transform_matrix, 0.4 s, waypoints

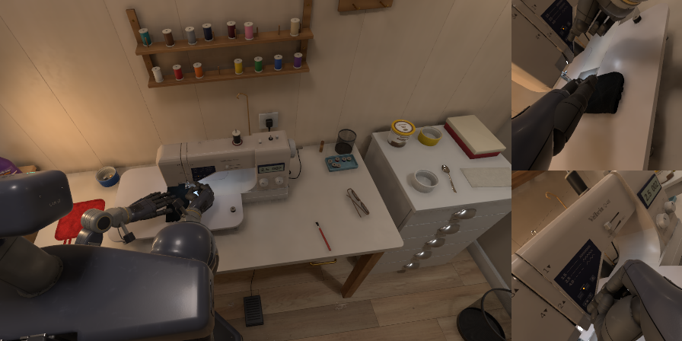R 491 -166 912, 90 36 -24, 37 -93 0, 0, tips 21 44 80, 17 46 124, 6 43 74, -10 40 66, -22 38 60. L 415 -1 822, 16 -10 -98, -65 74 -18, 28, tips 56 -104 74, 27 -143 97, 4 -150 106, -18 -145 98, -40 -123 85. Base. Camera -173 -343 1749, 64 -5 -77, -12 -99 -4
right matrix: 0.222 0.369 0.902 0.491 0.091 -0.929 0.358 -0.166 0.971 0.003 -0.240 0.912; gripper: 0.000; thumb: 0.021 0.044 0.080; index: 0.017 0.046 0.124; middle: 0.006 0.043 0.074; ring: -0.010 0.040 0.066; little: -0.022 0.038 0.060
left matrix: -0.747 -0.645 0.159 0.415 -0.662 0.743 -0.096 -0.001 -0.057 -0.177 -0.983 0.822; gripper: 0.028; thumb: 0.056 -0.104 0.074; index: 0.027 -0.143 0.097; middle: 0.004 -0.150 0.106; ring: -0.018 -0.145 0.098; little: -0.040 -0.123 0.085
base: 0.000 0.000 0.000

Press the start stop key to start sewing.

right matrix: 0.222 0.369 0.903 0.489 0.091 -0.929 0.358 -0.167 0.971 0.003 -0.240 0.912; thumb: 0.022 0.044 0.080; index: 0.017 0.049 0.125; ring: -0.010 0.040 0.067; little: -0.022 0.039 0.059
left matrix: -0.747 -0.645 0.160 0.414 -0.662 0.743 -0.095 -0.001 -0.057 -0.177 -0.982 0.823; index: 0.027 -0.144 0.096; middle: 0.004 -0.153 0.102; little: -0.040 -0.122 0.085
